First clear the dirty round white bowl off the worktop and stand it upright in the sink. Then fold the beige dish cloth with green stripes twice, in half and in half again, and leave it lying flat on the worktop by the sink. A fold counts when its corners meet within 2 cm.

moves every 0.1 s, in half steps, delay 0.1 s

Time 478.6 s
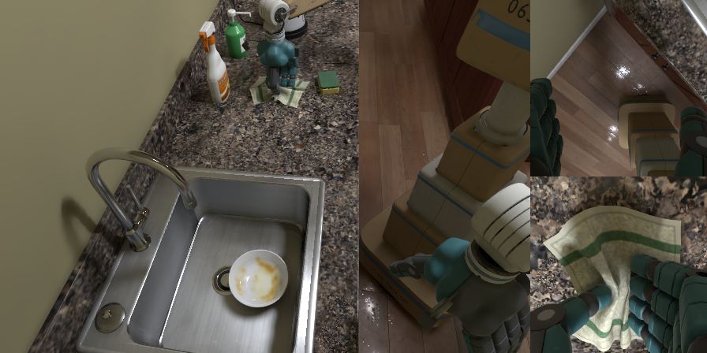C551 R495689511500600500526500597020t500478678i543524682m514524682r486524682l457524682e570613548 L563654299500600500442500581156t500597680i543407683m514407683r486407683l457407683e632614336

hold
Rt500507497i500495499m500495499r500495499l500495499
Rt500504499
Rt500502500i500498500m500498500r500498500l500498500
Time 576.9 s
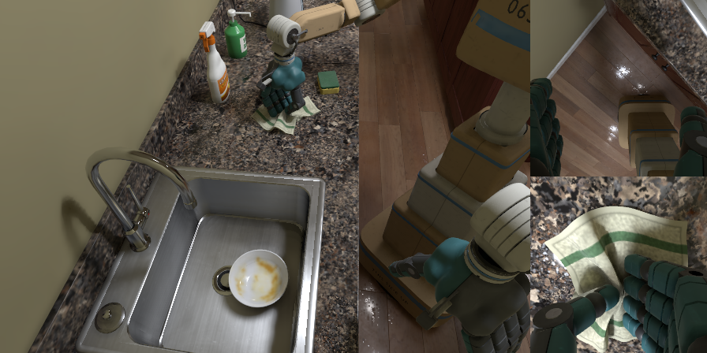C551 R501689480499600501429499570003t500488676i543517682m514517682r486517682l457517682e569631529 L562654299500600500442500581156t500597680i543407683m514407683r486407683l457407683e632614337

Ri500496499m500496499r500496499l500496499
Rt500504499i500497500m500497500r500497500l500497500
R503502500t500503500
Rt500502500
hold
R506500500
Ri500498500m500498500r500498500l500498500
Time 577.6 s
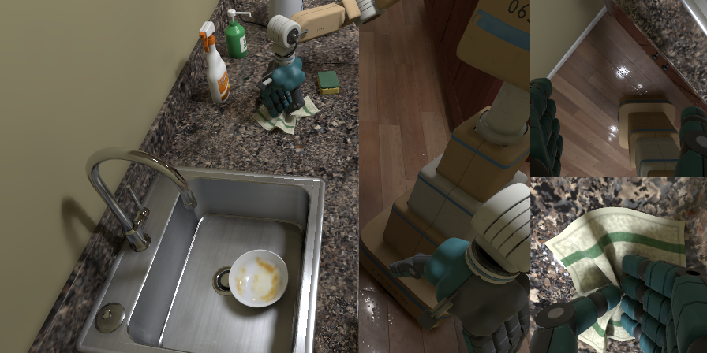C551 R501689480499600501429498570000t500489676i543515682m514515682r486515682l457515682e569631529 L563654299500600500442500581156t500597680i543407683m514407683r486407683l457407683e632614336

Rt500505498i500497499m500497499r500497499l500497499
R504502498t500510495i500494498m500494498r500494498l500494498
Rt500511495
R506500500
hold
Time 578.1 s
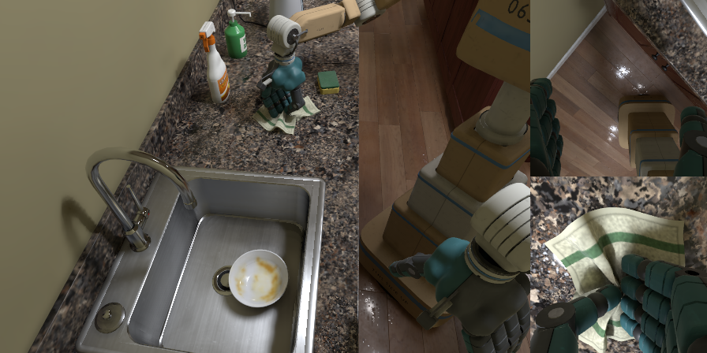C551 R501689480499600501429499570000t500490676i543514682m514514682r486514682l457514682e569631528 L563654299500600500442500581156t500597680i543407683m514407683r486407683l457407683e632614337

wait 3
R504498501
R506494500
R504490498
R503488500
R501482501
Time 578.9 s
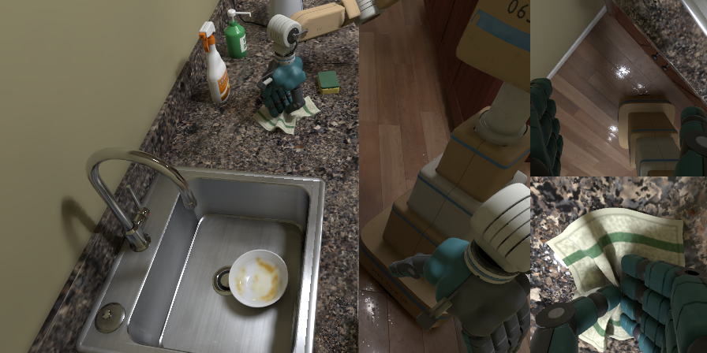C551 R502688480499600501429499570000t500490676i543514682m514514682r486514682l457514682e569630529 L563654299500600500442500581156t500597680i543407683m514407683r486407683l457407683e633614336

R503476503i500495498l500495498
R503472503m500495498
R504470501
R503466500
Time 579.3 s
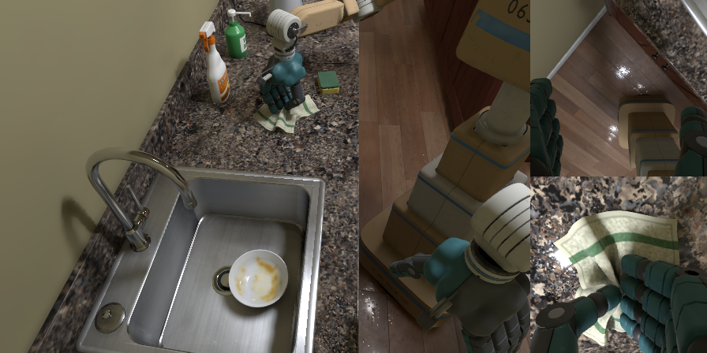C551 R501684480499600501429499570000t500490676i543514682m514514682r486514682l457513682e568628531 L563654299500600500442500581156t500597680i543407683m514407683r486407683l457407683e633614336

R504460501
R504456501
R501454501
R501454501
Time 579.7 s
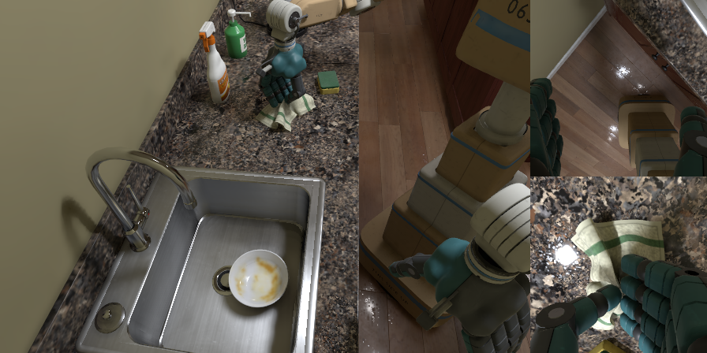C551 R502677480499600501429499570000t500490676i543514682m514514682r486514682l457513682e565624533 L563654299500600500442500581156t500597680i543407683m514407683r486407683l457407683e633614336

R501452501
R501450501501500499500
R500450500
R501454499
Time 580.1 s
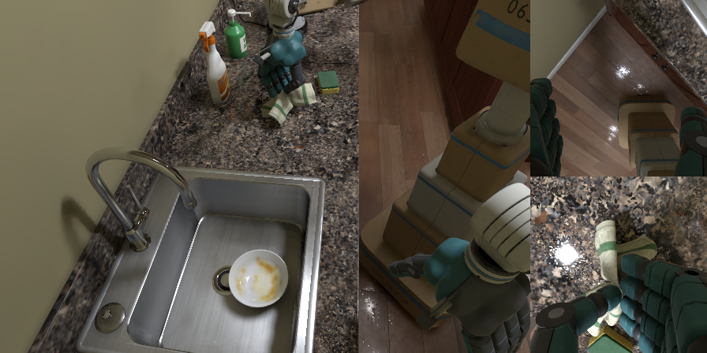C551 R501667480499600501429499570000t500490676i543514682m514514682r486514682l457513682e562618535 L563654299500600500442500581156t500597680i543407683m514407683r486407683l457407683e633614336

R503456500
R503456500
R503458500
R503464500
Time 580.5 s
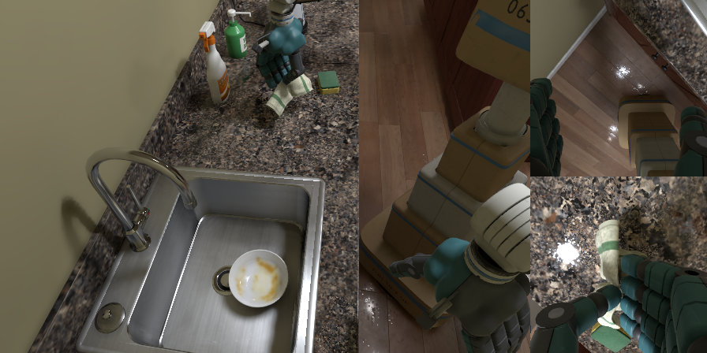C551 R501658480499600501429499570000t500490676i543514682m514514682r486514682l457513682e558613537 L563654299500600500442500581156t500597680i543407683m514407683r486407683l457407683e633614336

R506470500
R506476500
R503480500
R503488500
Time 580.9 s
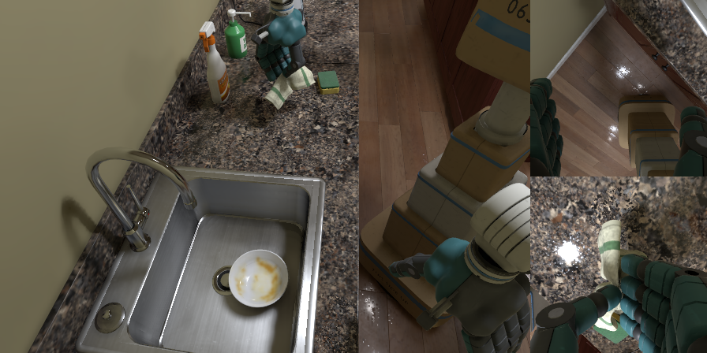C551 R501652480499600501429499570000t500490676i543514682m514514682r486514682l457513682e556609538 L563654299500600500442500581156t500597680i543407683m514407683r486407683l457407683e633614336

R504492501
hold
hold
hold
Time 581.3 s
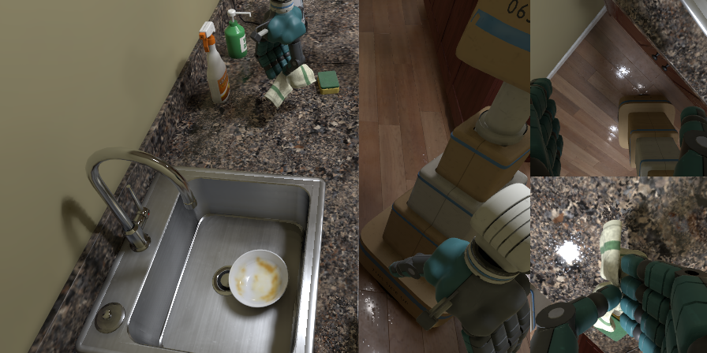C551 R501651480500600501429499570000t500490676i543514682m514514682r486514682l457513682e556608538 L563654299500600500442500581156t500597680i543407683m514407683r486407683l457407683e633614336

hold
hold
hold
hold
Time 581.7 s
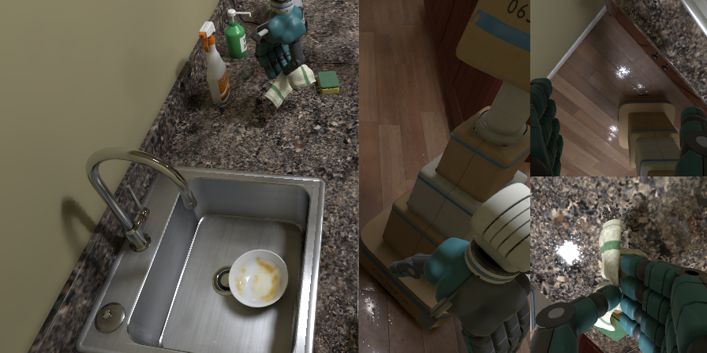C551 R501651480500600501429499570000t500490676i543514682m514514682r486514682l457513682e556608538 L563654299500600500442500581156t500597680i543407683m514407683r486407683l457407683e633614336

hold
hold
hold
hold
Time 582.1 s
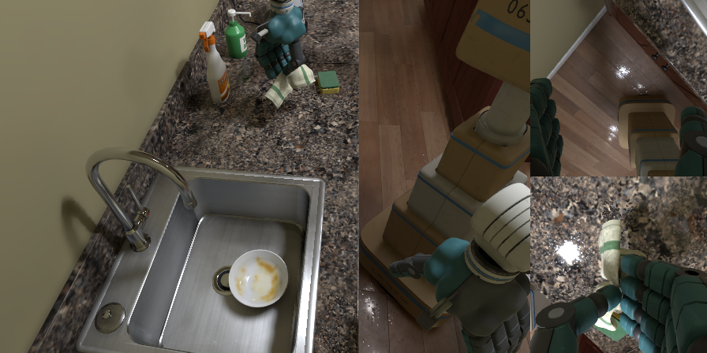C551 R501651480500600501429499570000t500490676i543514682m514514682r486514682l457513682e556608538 L563654299500600500442500581156t500597680i543407683m514407683r486407683l457407683e633614336

hold
hold
hold
hold
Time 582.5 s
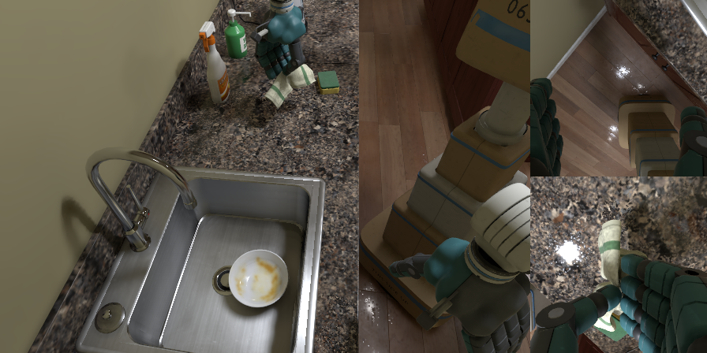C551 R501651480500600501429499570000t500490676i543514682m514514682r486514682l457513682e556608538 L563654299500600500442500581156t500597680i543407683m514407683r486407683l457407683e633614336

hold
hold
hold
R498494496499504501500
R495494490499508501500
